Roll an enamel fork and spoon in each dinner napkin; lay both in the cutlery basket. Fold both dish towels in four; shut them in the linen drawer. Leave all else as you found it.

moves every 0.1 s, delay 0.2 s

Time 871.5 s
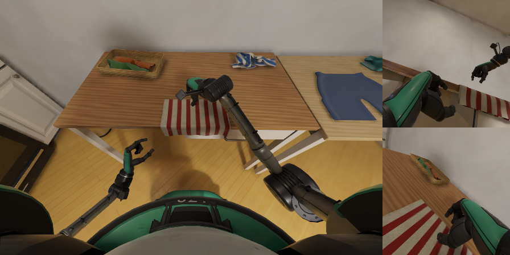C558 R501604355484597518468478592027t515518624i515576626m506543574r490540566l478539560e571598265 L454637311576506564543569442027t515482624i515424625m506457574r490460566l479461560e411593214 E500552

R480503513496498496500e493482528 L499504504491507487500
R480503512496498496500e492481527 L500505505491507487500
R480503511496498496500e490481525 L501505506491508487500
R482504510496498497500e487484518 L502503507490509489500
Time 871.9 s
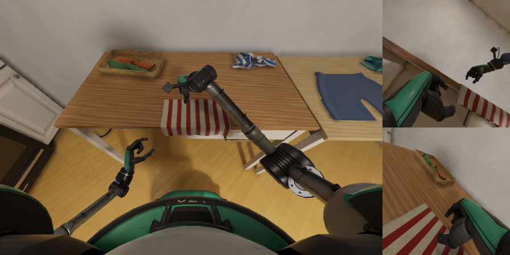C558 R493606360490599511464486592027t515518624i515576626m506543574r490540566l478539560e568590278 L454638313583497556549552430027t515482624i515424625m506457574r490460566l479461560e409593218 E500552

R484506509497498497500 L503502509490510491500
R485507508497498498500 L503501511490511492500
R485508507497499498500 L504502512490512493500
R486508508497499498500 L504502512490512493500
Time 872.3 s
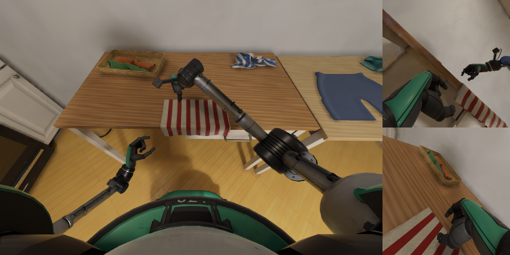C558 R486608364495600506461493592027t515518624i515576626m506543574r490540566l478539560e562584286 L455640316589491545545534418027t515482624i515424625m506457574r490460566l479461560e408593223 E500552

R485508508497499498500 L505502512490511493500
R485508508497498498500 L505502512489511493500
R484508508498498498500e484486510 L505501513489511493500
R485508508498499498500e487482512 L504501514490511493500
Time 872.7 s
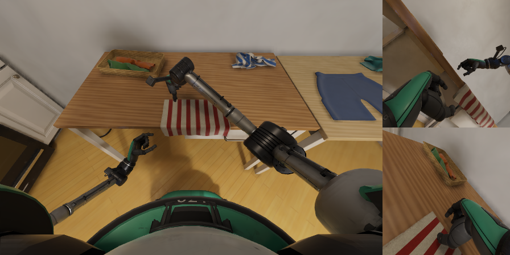C558 R480612367498600501459499591027t515518624i515576626m506543574r490540566l478539560e555580289 L457641320594486531533517407027t515482624i515424625m506457574r490460566l479461560e405592231 E500552

R487507507498499498500e489482512 L504501512491511493500
R491505504498499499500e492488507 L502501508494507496500
R497502502
R500499500500500500500
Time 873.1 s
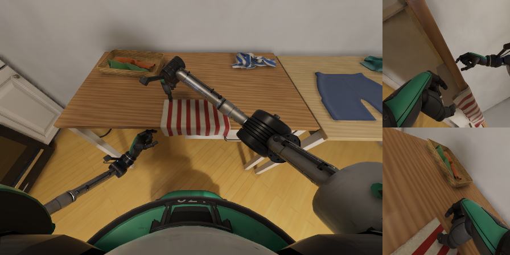C558 R474615369501600497457503590027t515518624i515576626m506543574r490540566l478539560e549574293 L459641325596479519519501402027t515482624i515424625m506457574r490460566l479461560e405591239 E500552

L501499499500500500500
hold
hold
R499502501 L505499501
